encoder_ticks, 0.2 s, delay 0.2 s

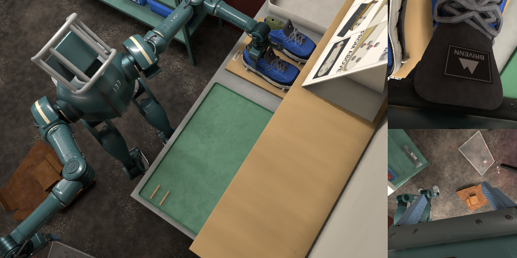R joints 108 -7 87 83 73 97 103, 428 -499 235, 0 0 -100, 0 -100 0, 110. L joints 84 107 -89 89 -88 84 1, 257 644 83, 2 1 -100, 34 -94 0, 77. Torso joints 352. Base. Camera 864 57 1515, -34 10 -93, 58 80 -12
3276,1969,3043,2990,2878,3149,3217,110,3006,3270,1031,3062,1044,3005,2064,77,352,0,0,2048

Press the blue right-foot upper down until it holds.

3277,1971,3042,2988,2877,3150,3216,110,3006,3284,1059,3081,1041,3024,2072,92,350,0,0,2048
